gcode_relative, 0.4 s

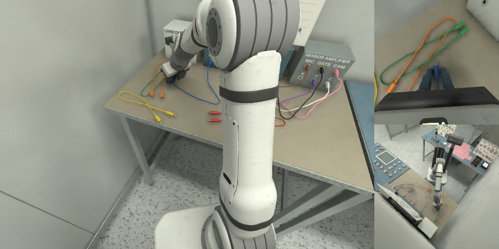R 660 93 15, 44 24 -86, 47 -88 0, 22. Base. Head -10 49. Camera 0 136 475, 64 -11 -76, -17 -98 0

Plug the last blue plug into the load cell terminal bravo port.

G91 G1 X0.3 Y-0.2 Z-0.3 A0.1 B-0.1 C-0.5 S0.0
